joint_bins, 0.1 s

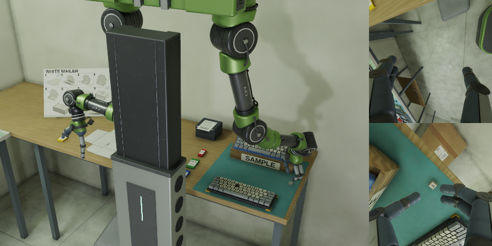R joints 34 9 62 42 -71 84, 466 -396 841, -1 1 -100, -67 -74 0, 34, tips 0 -26 129, 12 25 130, -12 25 130. L joints 91 -14 112 -13 -115 -18, 46 524 977, -4 36 -93, -27 -90 -33, 126, tips 0 75 145, 12 -74 147, -12 -74 147. Torso joints 833. Base. Camera -1126 -686 1933, 78 42 -47, 47 -88 0

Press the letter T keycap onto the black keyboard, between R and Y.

128 129 125 129 130 127 70 128 128 128 128 128 128 128 127 128 128 128 128 128 128 128 255 128 128 128 128 128 128 128 128 128 128 128 128 128
